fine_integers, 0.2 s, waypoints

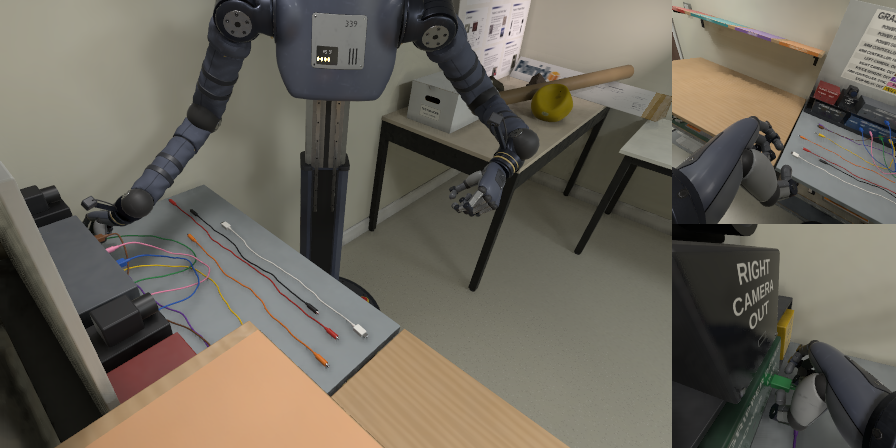R 213 -657 55, 30 -45 -84, -76 -65 8, 14, tips 18 26 107, 17 67 107, 7 43 72, -10 41 62, -22 39 56. L 359 253 294, -12 -75 -65, -99 16 -1, 13, tips 17 -27 107, 17 -67 108, 6 -44 74, -10 -40 66, -21 -39 60. Base. Camera 1105 -101 786, -80 10 -59, 8 99 6
21323,-65749,5484,25128,-11232,6914,1397,1805,2617,10694,1741,6723,10713,657,4305,7230,-979,4104,6176,-2150,3900,5613,35931,25289,29415,15477,-18195,7207,1308,1682,-2717,10656,1722,-6679,10791,649,-4371,7449,-988,-3972,6645,-2144,-3896,5993,0,0,0

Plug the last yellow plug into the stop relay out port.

20730,-64744,7075,25192,-11129,6936,1417,1810,2617,10699,1731,6741,10719,657,4362,7375,-983,3991,6500,-2168,3908,5823,35907,25316,29422,15477,-18196,7211,1335,1680,-2723,10655,1724,-6696,10788,648,-4377,7465,-992,-3973,6658,-2130,-3896,5997,7,0,3
